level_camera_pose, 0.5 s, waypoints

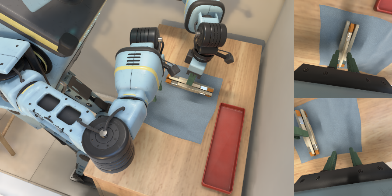R 23 693 554, 15 99 -7, -39 0 -92, 40. L 151 725 642, -15 99 6, -38 0 -92, 24. Base. Camera 771, -1 79 61, 100 1 0
R506673389515599493461500408040 L538681410485599506462500408024 B500500500

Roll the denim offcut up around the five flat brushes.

R514673406513599495461500408040 L544678414485599505462499408028
